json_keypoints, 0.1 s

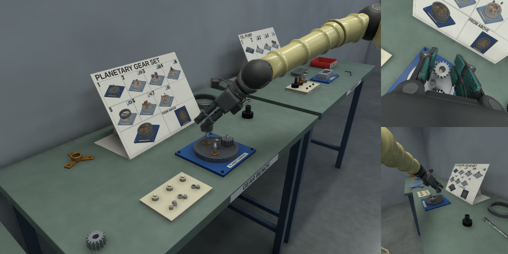R 783 -117 117, 65 17 -74, 24 -97 0, 41. Base. Camera 292 634 530, 53 -72 -44, -81 -59 0
{"arm": {"points": [704.4, -137.2, 205.5, 775.3, -87.9, 116.9, 790.1, -146.6, 116.7]}, "base": [0.0, 0.0, 0.000]}

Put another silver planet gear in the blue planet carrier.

{"arm": {"points": [704.3, -137.5, 203.1, 776.4, -92.8, 114.4, 788.9, -142.1, 114.3]}, "base": [0.1, 0.0, 0.000]}
